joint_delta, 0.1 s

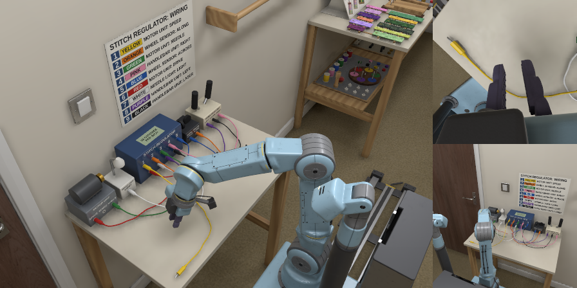R joints -1 2 30 111 -5 61 -53, 404 237 956, 15 28 -95, 88 -47 0, 20. Torso joints 311. Base. Camera -134 749 1939, 44 -59 -67, -80 -59 -1

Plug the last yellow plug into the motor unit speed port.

R489492514527535493425500 B500500500
